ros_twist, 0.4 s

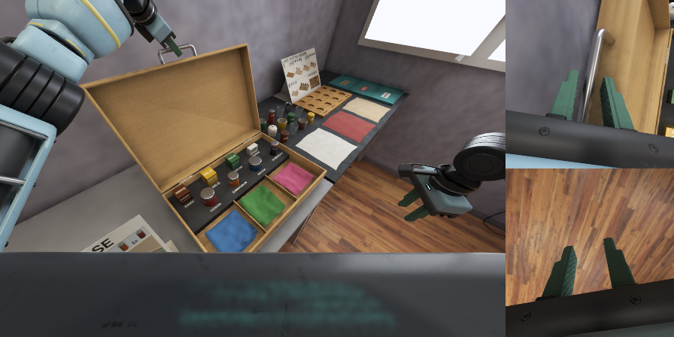R 313 -426 1013, 0 0 -100, 99 -16 0, 33. L 747 254 1284, 65 -14 -75, -64 -64 -44, 27. Base. Head 0 49. Camera 93 0 1437, 66 0 -75, 0 -100 0

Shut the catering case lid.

right_twist: {linear: {x: 0.000, y: 0.000, z: 0.000}, angular: {x: 0.00, y: 0.00, z: 0.00}}
right_gripper: {position: 0.033}
left_twist: {linear: {x: 0.014, y: -0.003, z: -0.016}, angular: {x: -0.02, y: 0.00, z: 0.01}}
left_gripper: {position: 0.027}
cmd_vel: {linear: {x: 0.000, y: 0.000}, angular: {z: 0.000}}
head: {pan: 0.00, tilt: 0.00}
